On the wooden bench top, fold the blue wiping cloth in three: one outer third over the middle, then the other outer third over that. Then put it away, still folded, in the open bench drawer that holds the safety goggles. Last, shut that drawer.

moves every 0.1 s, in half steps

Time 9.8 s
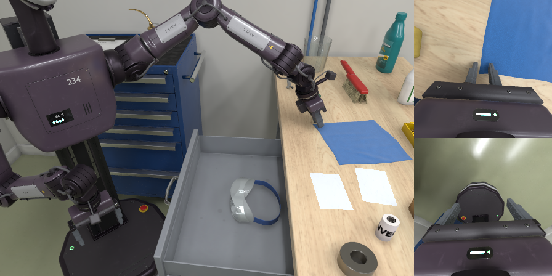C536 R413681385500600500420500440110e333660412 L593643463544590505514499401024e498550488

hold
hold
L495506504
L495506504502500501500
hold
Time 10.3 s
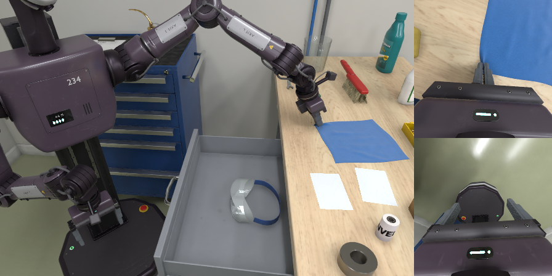C536 R413681385500600500420500440110e333660412 L593643463544590505513499401002e498550488

L495508504
hold
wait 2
L482502517
L469496529
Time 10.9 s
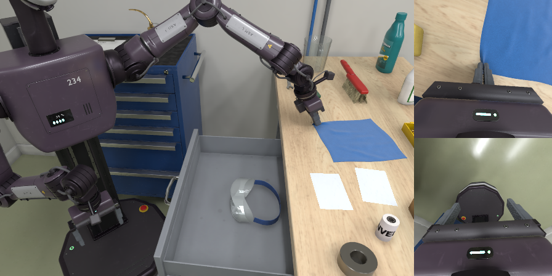C536 R413682385500600500420500440110e333660412 L592643464544590505513500401002e498549489

L458494536
L451494540
L449496541
L450496543
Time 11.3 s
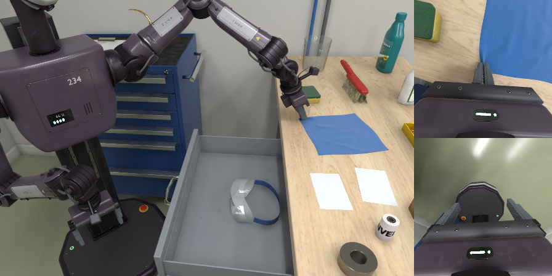C536 R413681385500600500420500440110e333660413 L581642474543590505513500401002e492545500

L452498542
L455498537
L463498530
L472498523
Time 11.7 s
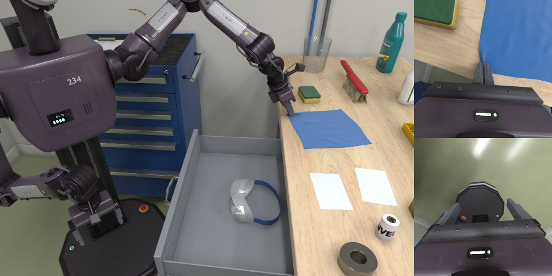C536 R413681385500600500420500440110e333660413 L572642481543590506513500401002e486541509

L482498513
hold
hold
hold
